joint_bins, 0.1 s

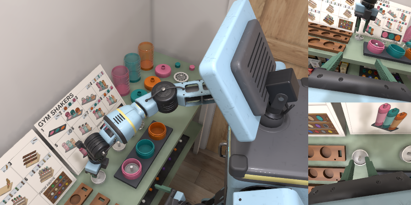R joints 89 -5 -101 45 -98 72 -121, 575 21 65, 17 -2 -99, -9 -100 0, 32. L joints 64 36 -123 131 -39 -89 -75, 329 89 60, 90 -29 -31, -31 -95 0, 96. Torso joints 515. Base. Camera 228 531 1106, 13 -66 -74, -98 -20 0

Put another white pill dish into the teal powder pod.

124 126 127 123 127 125 126 75 128 128 128 128 128 128 128 223 128 128 128 128
